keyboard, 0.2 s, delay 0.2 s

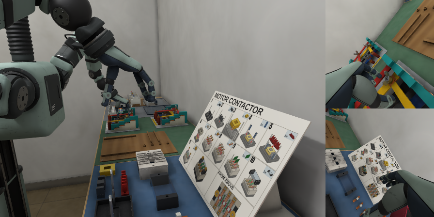R -81 90 479, -1 100 0, 89 1 46, 81, tips 13 -10 103, 18 89 104, 3 90 105, -11 90 102. L -235 313 1210, 0 100 0, -98 0 -20, 32, tips 12 -9 104, 13 -70 105, 6 -37 62, -9 -34 55. Base. Camera 394, -1 23 97, 100 4 0

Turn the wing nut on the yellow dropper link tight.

R> s1 L> a14 s11 x1
